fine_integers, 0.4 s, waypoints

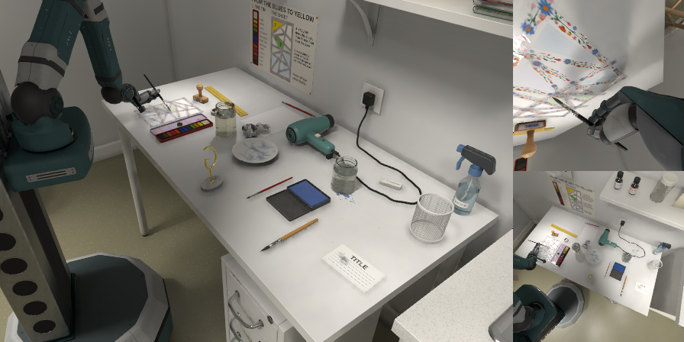R 387 433 64, 88 47 -1, -35 63 -69, 3, tips 15 37 124, 24 54 126, 7 55 125. Base. Camera 255 -1044 717, 28 76 -58, 94 -34 1
38684,43282,6360,-9291,12855,-2141,287,1549,3659,12409,2401,5398,12581,692,5494,12513,0,0,0

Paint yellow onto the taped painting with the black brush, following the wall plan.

38566,45486,6312,-9251,12882,-2200,0,1751,5080,11911,2244,4684,12247,552,4724,12093,-12,1,-11
